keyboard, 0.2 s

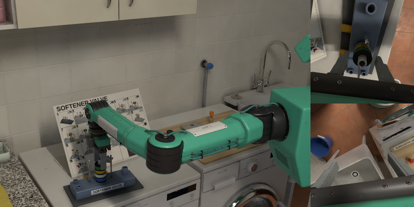R 819 653 1759, 0 100 0, -97 0 -26, 110. L -192 745 1288, 1 100 2, 47 1 -88, 58. Base. Camera 869, 1 37 93, 100 -2 0

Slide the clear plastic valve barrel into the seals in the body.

L> d1 r1
